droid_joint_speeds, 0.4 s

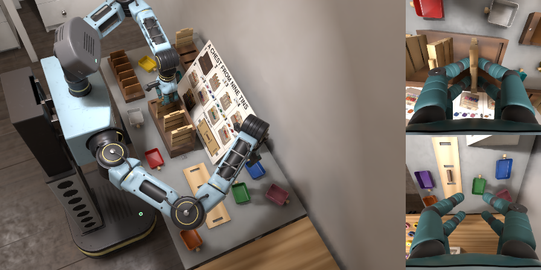R joints 85 64 -65 97 90 -110 33, 471 -345 247, 0 0 -100, 100 -2 0, 29, tips 19 -22 131, 19 22 131, -19 22 131, -19 -22 131. L joints 105 28 -96 118 103 -85 4, 349 35 187, -2 -1 -100, -9 100 -1, 5, tips 19 12 129, 19 -10 130, -19 -10 130, -19 12 130. Torso joints 655. Base. Camera 39 -752 1352, 28 43 -86, 91 -42 8

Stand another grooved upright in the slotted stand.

[0.00, 0.01, 0.00, 0.01, 0.00, 0.00, 0.00, 0.74, 0.000, 0.000, 0.000, 0.000, 0.000, 0.000, 0.000, 0.000, 0.000, 0.000, 0.000, 0.000, -0.01, 0.03, 0.00, 0.03, -0.03, 0.00, -0.11, 1.00, 0.000, 0.000, 0.000, 0.000, 0.000, 0.000, 0.000, 0.000, 0.000, 0.000, 0.000, 0.000, 0.000, 0.000, 0.000, 0.000]
